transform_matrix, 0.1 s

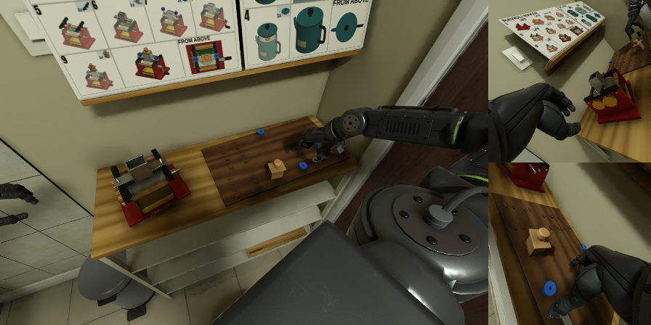R 362 -507 87, 0 0 -100, 97 22 0, 52, tips 12 -6 104, 12 80 107, 5 37 63, -9 34 55, -18 33 50. L 568 183 200, 23 -39 -89, -45 77 -45, 20, tips 12 -23 104, 18 -56 105, 3 -55 105, -10 -56 102, -23 -58 92. Base. Head -38 50. Camera 113 -48 606, 51 -40 -76, -62 -79 0
right matrix: -0.223 0.975 0.000 0.362 0.975 0.223 -0.005 -0.507 -0.005 -0.002 -1.000 0.087; gripper: 0.052; thumb: 0.012 -0.006 0.104; index: 0.012 0.080 0.107; middle: 0.005 0.037 0.063; ring: -0.009 0.034 0.055; little: -0.018 0.033 0.050
left matrix: -0.861 -0.452 0.235 0.568 -0.509 0.767 -0.389 0.183 -0.004 -0.455 -0.891 0.200; gripper: 0.020; thumb: 0.012 -0.023 0.104; index: 0.018 -0.056 0.105; middle: 0.003 -0.055 0.105; ring: -0.010 -0.056 0.102; little: -0.023 -0.058 0.092
base: 0.000 0.000 0.000
head: -0.664 0.867

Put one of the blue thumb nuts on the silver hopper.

right matrix: -0.223 0.975 -0.001 0.361 0.975 0.223 -0.005 -0.507 -0.005 -0.002 -1.000 0.070; gripper: 0.036; thumb: 0.012 0.007 0.104; index: 0.013 0.073 0.105; little: -0.018 0.033 0.051
left matrix: -0.861 -0.452 0.234 0.568 -0.509 0.767 -0.390 0.183 -0.003 -0.454 -0.891 0.199; ring: -0.010 -0.057 0.102; little: -0.023 -0.059 0.092
head: -0.662 0.867
